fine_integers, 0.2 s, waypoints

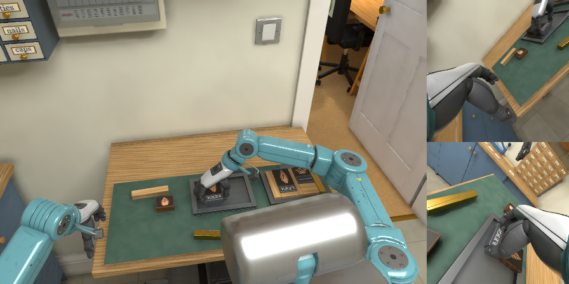R 575 -72 919, -1 0 -100, 29 96 0, 49, tips 14 13 124, 21 78 125, 4 78 125. L 520 280 1032, 0 0 -100, -90 43 0, 89, tips 15 5 125, 21 -99 126, 4 -99 125. Camera -67 227 1729, 70 -33 -63, -45 -89 -3
57485,-7216,91922,-4527,-31024,-7,4937,1393,1345,12443,2060,7750,12521,389,7815,12531,52034,28045,103186,16795,-26508,3,8941,1466,529,12481,2085,-9892,12567,378,-9934,12519

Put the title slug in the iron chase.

57478,-7218,91779,-4529,-31032,-1,3449,1599,4530,11672,2014,5570,12045,419,6723,12286,52015,28058,103188,16796,-26507,5,8984,1455,529,12479,2079,-9886,12569,377,-9913,12520
